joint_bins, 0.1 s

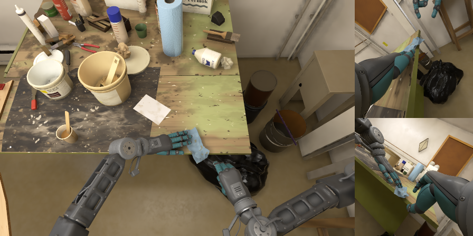R joints 48 20 -100 126 -31 -96 87, 384 68 853, 60 14 -79, 77 17 62, 25, tips 15 19 124, 15 74 125, 6 44 74, -10 40 66. L joints 39 60 -57 95 109 -47 -72, 514 234 766, 15 -17 -97, -19 96 -20, 31, tips 56 -103 75, 27 -144 96, 5 -155 100, -18 -145 97. Torso joints 359. Base. Camera 233 201 1587, 46 -3 -89, -13 -99 -4

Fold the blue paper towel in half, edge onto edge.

128 127 129 125 129 130 128 66 128 128 128 128 128 128 128 128 128 128 128 128 128 128 128 128 128 128 128 41 128 128 128 128 129 129 128 128 128 128 128 128 128 128 128 128
